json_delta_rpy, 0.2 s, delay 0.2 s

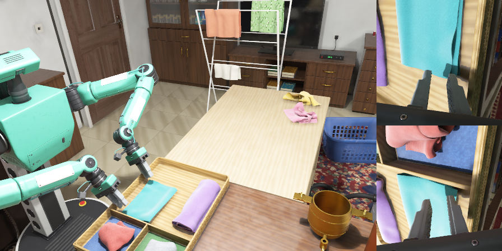R 609 -80 831, 58 11 -81, -79 -16 -59, 23. L 608 105 833, 58 -10 -81, -80 14 -59, 23. Base. Camera 1288 -683 1668, -43 75 -51, 88 47 -7

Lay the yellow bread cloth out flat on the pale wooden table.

{"right": {"position": {"x": -1.0, "y": 0.2, "z": 19.0}, "rotation": {"roll": -0.6, "pitch": 3.5, "yaw": -0.1}, "grip": 0.25}, "left": {"position": {"x": -1.8, "y": 1.0, "z": 19.8}, "rotation": {"roll": 1.1, "pitch": 3.3, "yaw": 0.0}, "grip": 0.25}}
